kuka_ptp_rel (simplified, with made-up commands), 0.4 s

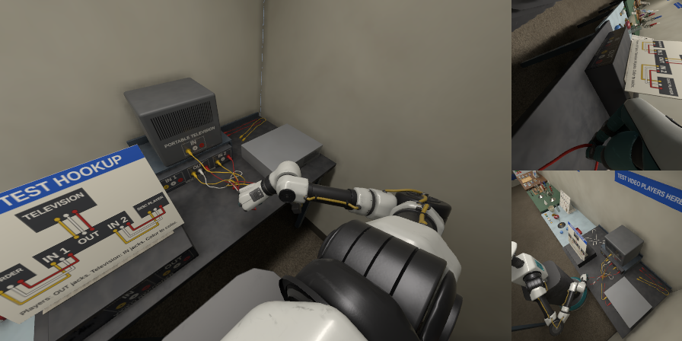R joints -22 64 136 69 -47 -63, 362 -249 108, 50 -2 -86, 3 100 0, 0, tips 15 43 125, 17 52 126, 7 45 63, -10 43 56, -22 42 51. Torso joints 366. Base. Head -38 45. Camera 66 -55 668, 53 -43 -73, -62 -79 1

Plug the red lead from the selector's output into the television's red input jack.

PTP_REL {A1 4.61, A2 -0.82, A3 -1.25, A4 5.35, A5 -5.03, A6 -3.48}
